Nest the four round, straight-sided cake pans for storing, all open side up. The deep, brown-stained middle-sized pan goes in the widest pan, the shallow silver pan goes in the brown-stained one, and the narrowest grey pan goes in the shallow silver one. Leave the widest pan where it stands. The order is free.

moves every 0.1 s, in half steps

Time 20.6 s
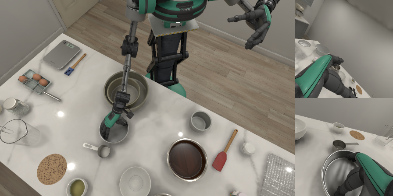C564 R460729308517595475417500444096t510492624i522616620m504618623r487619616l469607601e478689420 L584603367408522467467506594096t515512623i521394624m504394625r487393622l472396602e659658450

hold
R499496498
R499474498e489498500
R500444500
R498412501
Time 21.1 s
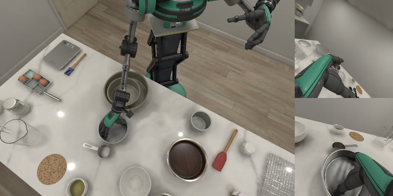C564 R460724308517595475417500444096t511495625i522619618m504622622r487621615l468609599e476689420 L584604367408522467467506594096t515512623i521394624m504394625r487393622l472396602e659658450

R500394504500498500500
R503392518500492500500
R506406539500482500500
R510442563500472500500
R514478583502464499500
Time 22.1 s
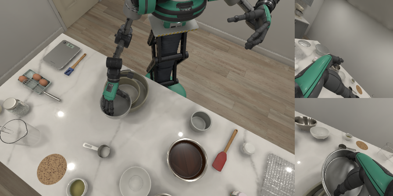C564 R466701339526595485450499413096t512495625i522619618m504622622r487621615l468609599e466691445 L584603367408522467467506594096t515512623i521394624m504394625r487393622l472396602e659658450

R515502591501460497500
R517502591499460498500
R516502589500460500500
R513502577500466500500
R511502561502472499500
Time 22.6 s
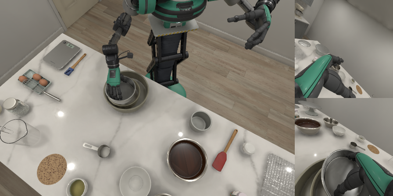C564 R470701362530595494482499402096t512495625i522619618m504622622r487622615l468609599e463688467 L584603367408522467467506594096t515512623i521394624m504394625r487393622l472396602e659658450

R507502536
R501500513502494499500
hold
hold
hold
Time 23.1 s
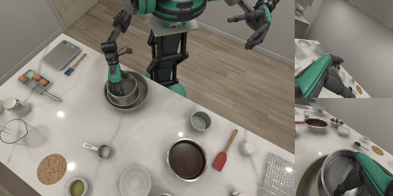C564 R471702366530595497489500401096t512495625i522619618m504622622r487622615l468609599e462686471 L584603367408522467467506594096t515512623i521394624m504394625r487393622l472396602e659658450

hold
R501516502504500498500
R502536504507500497500
R501556502
R500564500
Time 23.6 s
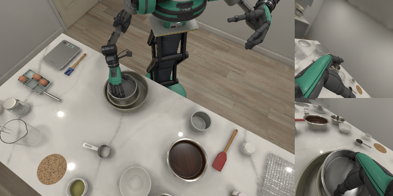C564 R471708366532595500490504401096t512495625i522619618m504622622r487622615l468609599e463686471 L584603367408522467467506594096t515512623i521394624m504394625r487393622l472396602e659658450

R500570500
R501568502
R501560502
R501546502
R500534500e495496504
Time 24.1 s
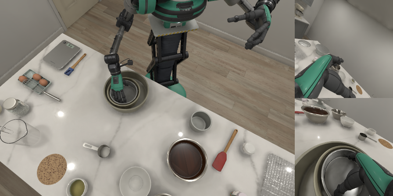C564 R471724367532595500490504401096t512495625i522619618m504622622r487622615l468610599e467687474 L584603367408522467467506594096t515512623i521394624m504394625r487393622l472396602e659658450

R500524500e486492504
R500512500
hold
Rt505474489i501507495m500492502r499501501l499505496
Rt506475490i502506496m500487504r498500501
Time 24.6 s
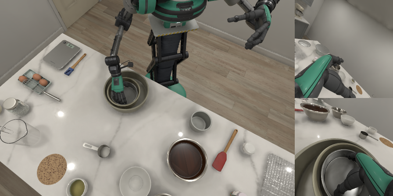C564 R471728366532595501490504401096t512495625i522619618m504622622r487622615l468610599e465686474 L584603367408522467467506594096t515512623i521394624m504394625r487393622l472396602e659658450

R500502500500500500500t507485495i500497501m500486503r499493504l503497502
Rt506503499i499487506m500483503r500486505l502492505
Rt503506499i498488505m500484502
Rt499511500m500486501r501491503l500495503
Rt500505500m500491499
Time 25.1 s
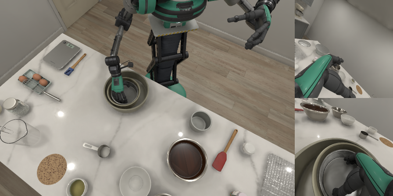C564 R471728367532595501490504401090t518496623i521604625m504598627r487607622l471602603e465686475 L584603367408522467467506594096t515512623i521394624m504394625r487393622l472396602e659658450

Rt502504500m500493498
Rt503503501r500498500
Rm500499500r500497501
Rm500501500
Rt501501501r500496501
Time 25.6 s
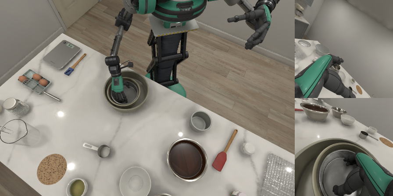C564 R471728366532595500490504401078t519502624i521601626m504590625r487603623l471601604e465686475 L584603367408522467467506594096t515512623i521394624m504394625r487393622l472396602e659658450

Rr500493501
Rr500492501
Rr500491501
R500496500t495502500i500501500m500497501r500504498l501499500
R500476500t495507499i500495499m500491500r500500498l501495502
